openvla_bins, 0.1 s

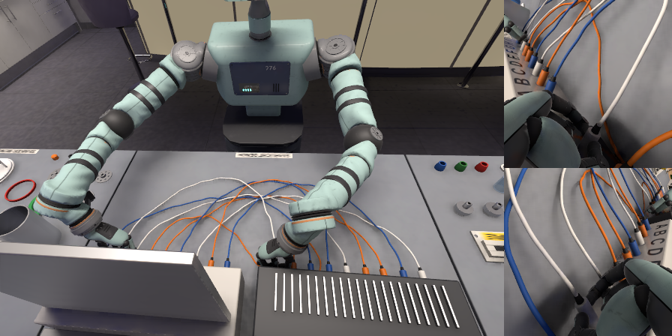R -335 224 627, -16 85 50, 99 16 3, 4, tips 14 27 91, 16 49 91, 6 38 52. L 57 240 580, 22 84 49, 96 -10 -25, 1, tips 16 -29 90, 16 -48 91, 5 -38 53. Base. Camera 634, -6 -65 -75

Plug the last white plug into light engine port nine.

128 128 128 128 128 128 0 128 128 128 128 128 128 128 128 128 128 127 129 128 128 128 0 128 128 128 128 128 128 128 128 128 128 128 128
